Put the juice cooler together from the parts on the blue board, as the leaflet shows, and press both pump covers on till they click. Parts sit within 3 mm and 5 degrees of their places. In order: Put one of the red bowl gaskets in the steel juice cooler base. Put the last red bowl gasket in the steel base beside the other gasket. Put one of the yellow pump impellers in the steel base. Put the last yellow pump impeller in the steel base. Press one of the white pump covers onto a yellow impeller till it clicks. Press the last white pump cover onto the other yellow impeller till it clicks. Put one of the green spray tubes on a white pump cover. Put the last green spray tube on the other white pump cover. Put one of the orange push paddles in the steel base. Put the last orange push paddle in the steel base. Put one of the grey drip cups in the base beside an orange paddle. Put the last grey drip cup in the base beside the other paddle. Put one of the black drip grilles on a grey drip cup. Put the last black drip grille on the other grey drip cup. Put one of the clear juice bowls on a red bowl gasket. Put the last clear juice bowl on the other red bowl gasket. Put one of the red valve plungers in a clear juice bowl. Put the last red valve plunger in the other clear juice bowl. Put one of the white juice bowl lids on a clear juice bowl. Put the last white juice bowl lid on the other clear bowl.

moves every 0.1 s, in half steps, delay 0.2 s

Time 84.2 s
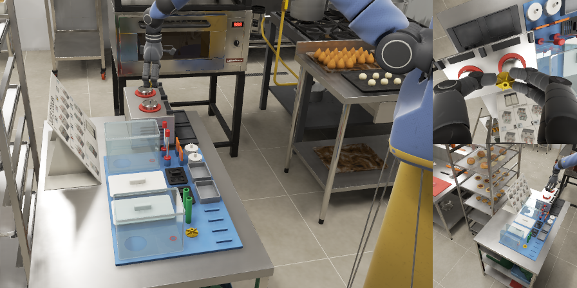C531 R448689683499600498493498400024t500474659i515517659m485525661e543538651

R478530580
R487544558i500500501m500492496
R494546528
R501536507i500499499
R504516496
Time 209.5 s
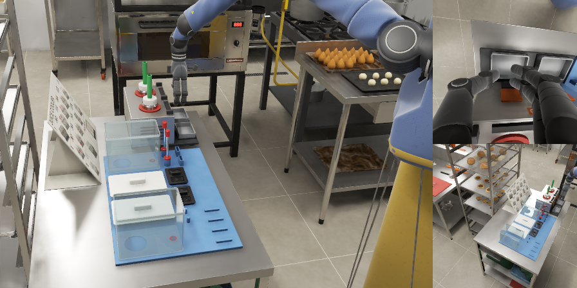C531 R474721713501599490528490404021t500478676i515521678m485522678e560559687

R542484400501502499500t500499500i500501500
R540490401501502499500
R543492401501500499500
R543496398
R542498400500500500500
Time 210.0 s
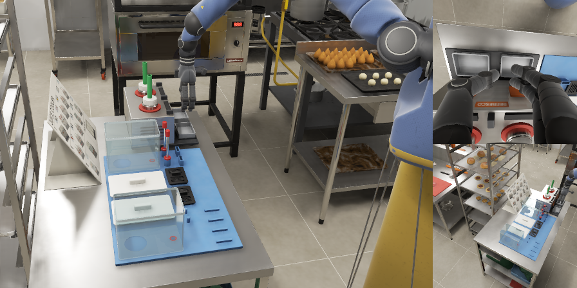C531 R484716687500600493527493404022t500477676i515522678m485522678e565548685

R539500400
R539502400501500499500
R535504398501500499500
R532506396501502499500
R525508397503502500500
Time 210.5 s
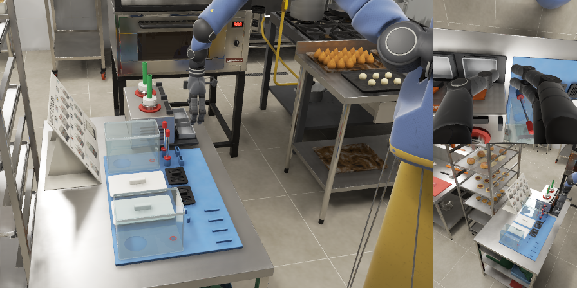C531 R494716659500600494527495404023t500477676i515522678m485522678e565545683

R519508394e465534490
R509508393e459544487
R496510397503500500500e449546477
R482512399e442558473
R464512401503500500500
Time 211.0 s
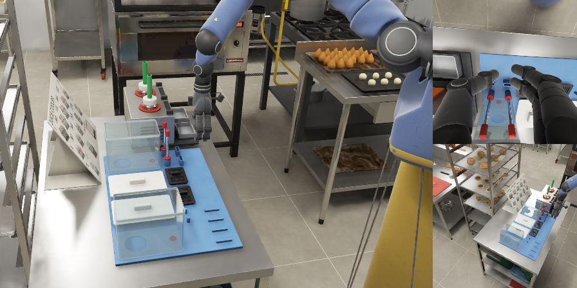C531 R498719631500600497526497404023t500477676i515522678m485522678e556553680

R448514411504500501500
R438516420504502501500
R442520439
R454524459501500501500
R473526479
